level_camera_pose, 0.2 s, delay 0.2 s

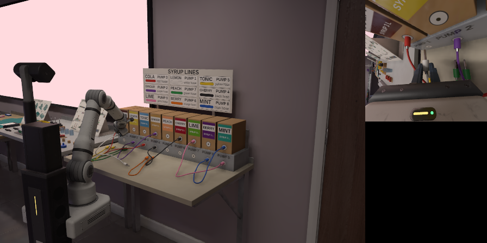R -457 526 2165, -22 62 75, 64 67 -37, 16. Base. Camera 639, 0 20 98, 100 0 0
R386631791478562575564567463016 B500500500

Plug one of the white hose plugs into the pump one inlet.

R380647802482556581553575460000
